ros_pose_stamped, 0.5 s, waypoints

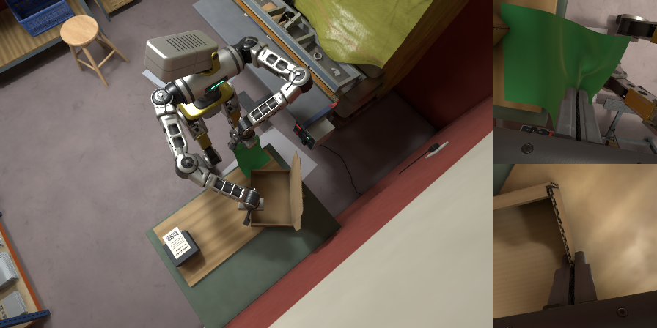R 583 -164 886, 0 0 -100, -60 -80 0, 3. L 326 -5 937, -1 0 -100, -100 0 1, 2. Base. Camera 767 -324 2233, -26 19 -95, 59 80 0
right_pose: {position: {x: 0.5831, y: -0.1639, z: 0.8858}, orientation: {x: -0.948, y: 0.317, z: -0.001, w: 0.000}}
right_gripper: {position: 0.0026}
left_pose: {position: {x: 0.3259, y: -0.0050, z: 0.9374}, orientation: {x: 0.708, y: -0.706, z: -0.003, w: 0.002}}
left_gripper: {position: 0.0016}
base: {forward: 0.0000, left: 0.0000, turn_left: 0.000}

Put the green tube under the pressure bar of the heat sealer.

right_pose: {position: {x: 0.5830, y: -0.1639, z: 0.8859}, orientation: {x: -0.948, y: 0.318, z: -0.001, w: 0.001}}
right_gripper: {position: 0.0398}
left_pose: {position: {x: 0.3293, y: 0.0000, z: 0.9710}, orientation: {x: 0.700, y: -0.714, z: -0.003, w: 0.000}}
left_gripper: {position: 0.0014}
base: {forward: -0.0002, left: 0.0000, turn_left: 0.000}
